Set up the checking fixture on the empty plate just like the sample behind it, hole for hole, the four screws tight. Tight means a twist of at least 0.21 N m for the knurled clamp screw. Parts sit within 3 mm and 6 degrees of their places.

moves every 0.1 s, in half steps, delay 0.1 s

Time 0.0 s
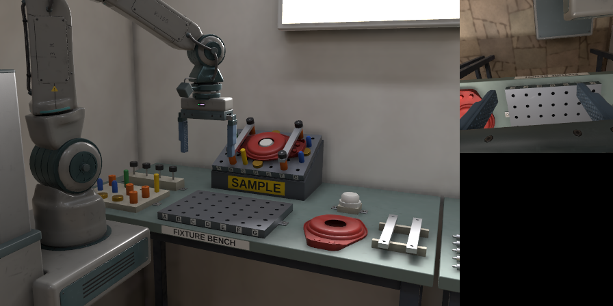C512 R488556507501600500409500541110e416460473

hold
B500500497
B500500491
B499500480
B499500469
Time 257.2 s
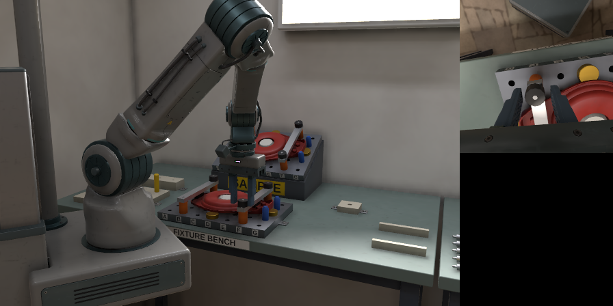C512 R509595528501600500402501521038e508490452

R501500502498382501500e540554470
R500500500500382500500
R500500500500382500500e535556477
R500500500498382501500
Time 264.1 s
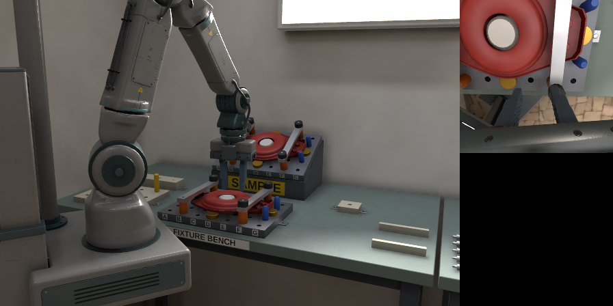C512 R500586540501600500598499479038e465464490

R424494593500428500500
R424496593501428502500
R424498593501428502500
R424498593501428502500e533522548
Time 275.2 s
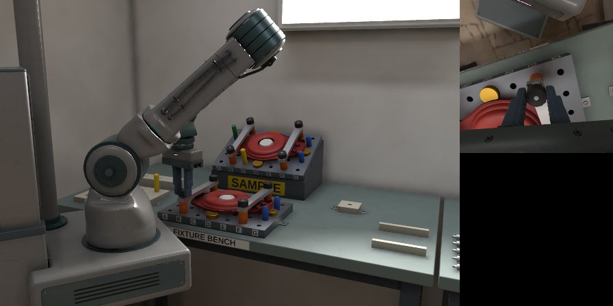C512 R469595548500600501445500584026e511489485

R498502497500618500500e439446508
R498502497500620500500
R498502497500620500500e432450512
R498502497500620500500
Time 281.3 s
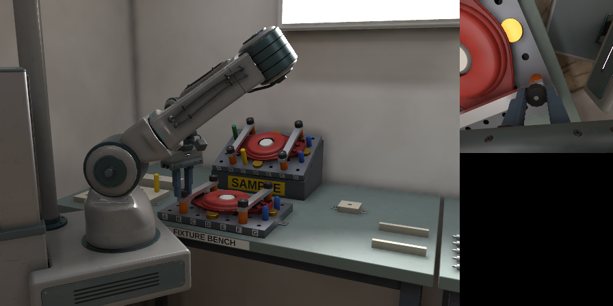C512 R469595548500600500416500445026e518498485

R500500497499618498500
R499500496499618498500e448444503
R498500497499618498500
R498500497500620500500e439446508
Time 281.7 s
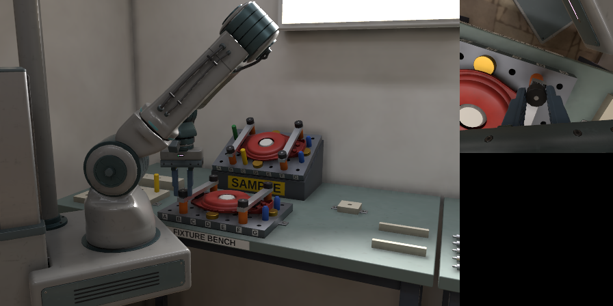C512 R469595548500600500403500525026e508486486

R498500497500620500500
R498500497500618500500e431450511
R498500497499618498500
R498500497500618500500e429458515
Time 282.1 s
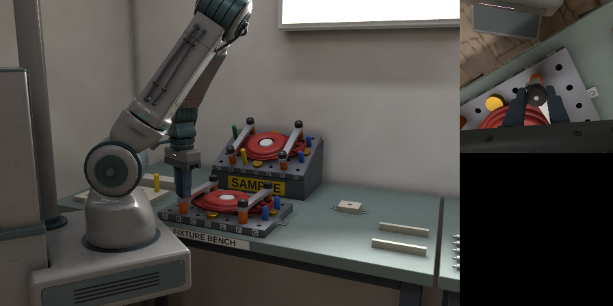C512 R469595548500600500464500593026e494476488

R498500497500618500500
R498500497500618500500e435468516
R498500497499618498500
R498500497500618500500
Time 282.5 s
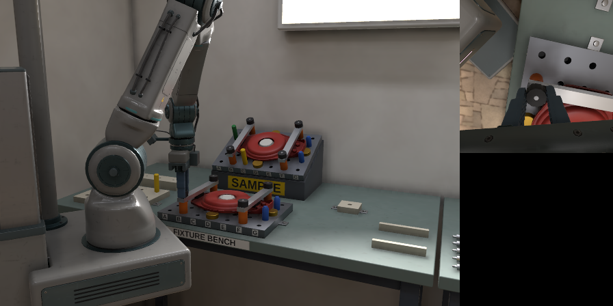C512 R469595548500600501535499594026e480469491

R498500497500614500500e448484513
R498500497500596500500
R498500497500570500500e461490511
R498500497498538501500
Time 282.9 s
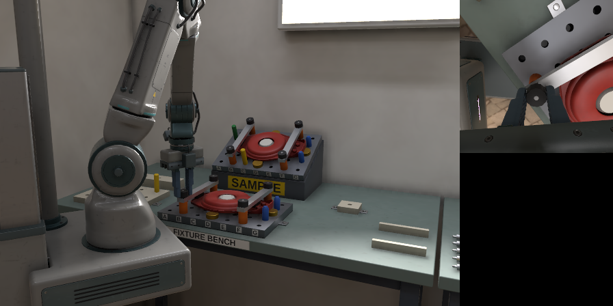C512 R469595548500600501586500551026e471466494

R498500497498514501500
hold
hold
R498500497500498500512
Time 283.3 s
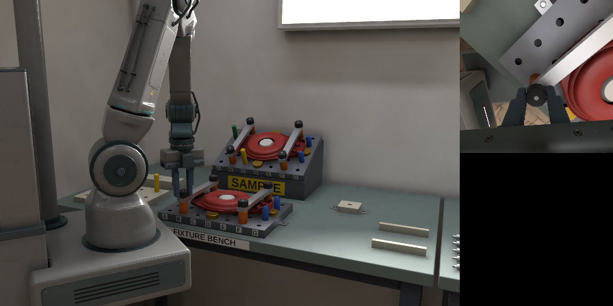C512 R469595548500600501589500545026e470466494

hold
hold
hold
R500500500498492501500
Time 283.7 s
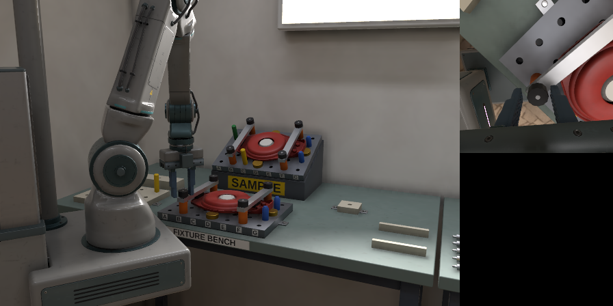C512 R469595548500600501589500546038e470465494

R500500500498454501500
R500500500500412500500
R500500500500386500500e539512489
R499500498500382500500
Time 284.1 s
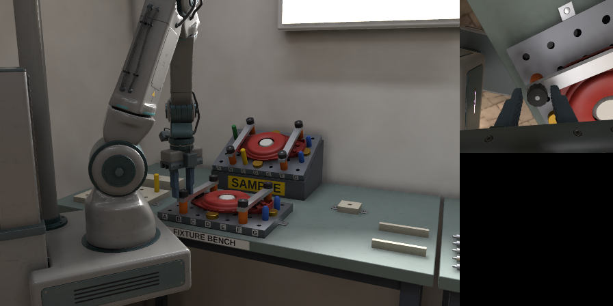C512 R468595547500600500555500583038e474467493

R500500500500382500500e557520486
R500500500500382500500
R500500500500382500500e568532485
R503500500498382501500
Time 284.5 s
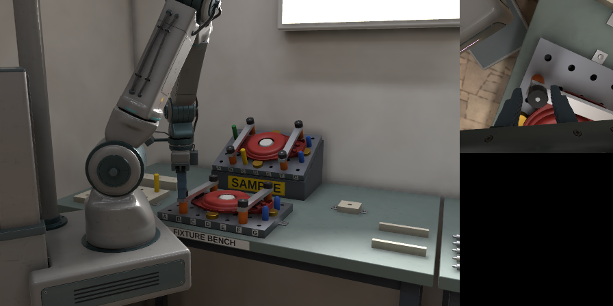C512 R468595548500600500475500597038e486471490

R502500499498382501500
R500500500500382500500e571544488
R498500501500382500500
R500500500500382500500e570556491
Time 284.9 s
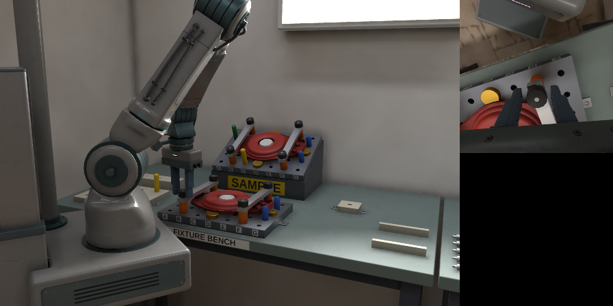C512 R468595547500600500411500546038e501480487

R500500500500382500500
R500500500500382500500e562558494
R500500500500382500500
R501502502500382500500e552560499
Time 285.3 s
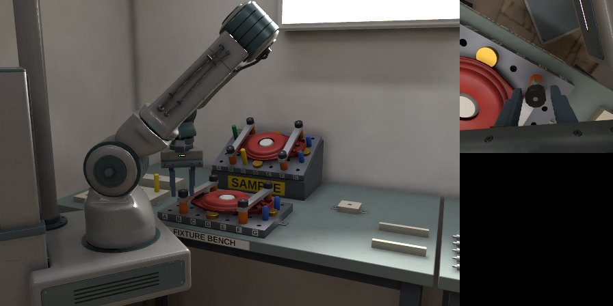C512 R469595548500600501410500456038e514492485

R500500500499382498500
R500500500499382498500e544558502
R500500500499382498500
R500500500500382500500e537560503
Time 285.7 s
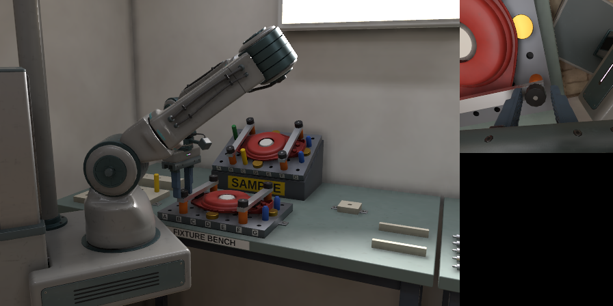C512 R469595547500600500463500407038e522504485

R500500500500380500500
R500500500498380501500e531556505
R500500500499382498500
R500500500499386498500e523550508
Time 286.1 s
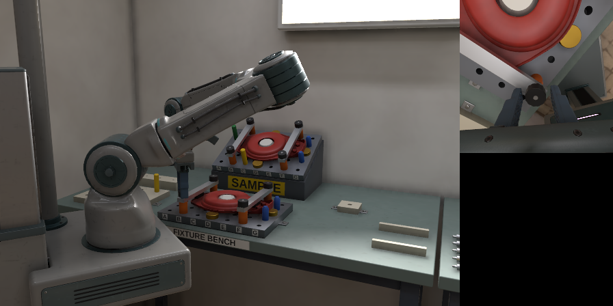C512 R469595548500600500553500415038e528515486

R500500500500406500500
R500500500500430500500
R500500500500462500500
hold
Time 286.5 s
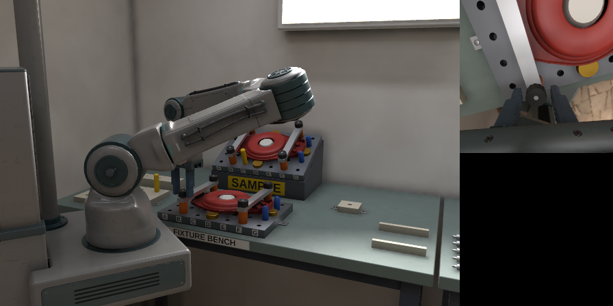C512 R468595548500600500583500444038e531521486

R500500500500498500500
R502500499500500500462
R500500500
R500500500
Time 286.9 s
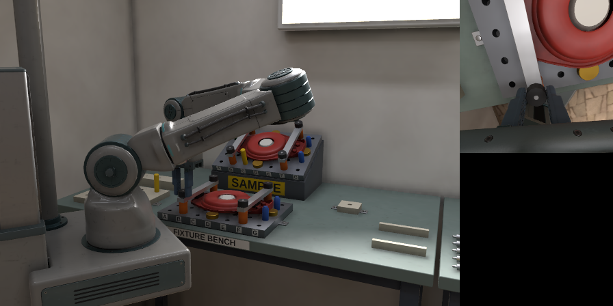C512 R469595548500600500584500445026e531521486

hold
R500500500500508500500
R500500500500546500500e494486499
R500500500500590500500
R500500500500614500500e481454494
